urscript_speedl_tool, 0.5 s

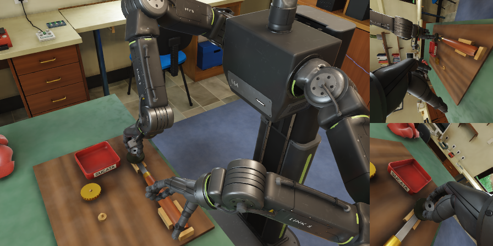R -141 659 690, 0 100 0, -70 0 71, 21, tips 13 22 104, 20 56 106, 5 56 105, -8 34 54, -18 33 49. L -31 545 384, -58 76 -28, 43 0 -90, 81, tips 13 10 103, 18 -89 104, 3 -90 105, -11 -90 102, -24 -88 86. Base. Camera 723, 1 62 78, 100 -1 0

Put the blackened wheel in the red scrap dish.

speedl(in_tool([-0.001, 0.002, 0.000, 0.01, 0.00, -2.05]), a=5) # right
rq_move(237) # right
set_thumb([0.001, 0.008, -0.001]) # right
set_index([0.000, -0.004, -0.001]) # right
set_middle([0.000, -0.003, -0.001]) # right
set_ring([0.000, 0.000, -0.005]) # right
set_little([0.000, 0.000, -0.004]) # right
speedl(in_tool([0.000, -0.001, 0.000, 0.00, 0.00, 0.00]), a=5) # left
rq_move(0) # left
set_thumb([0.000, 0.000, 0.000]) # left
set_index([0.000, 0.000, 0.000]) # left
set_middle([0.000, 0.000, 0.000]) # left
set_ring([0.000, 0.000, 0.000]) # left
set_little([0.000, 0.000, 0.000]) # left
set_base([0.000, 0.000, 0.000])
